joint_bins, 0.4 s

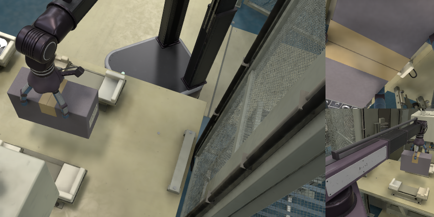R joints -36 186 208 0 -90 -11, 728 490 266, 1 0 -100, 69 72 0, 128, tips 0 -74 147, 59 35 149, -64 37 148. Torso joints 929. Camera 794 1042 1190, -33 -37 -87, -87 47 14

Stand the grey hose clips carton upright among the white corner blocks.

129 128 128 128 128 129 203 128 128 128 128 128 128 128 128 128 128
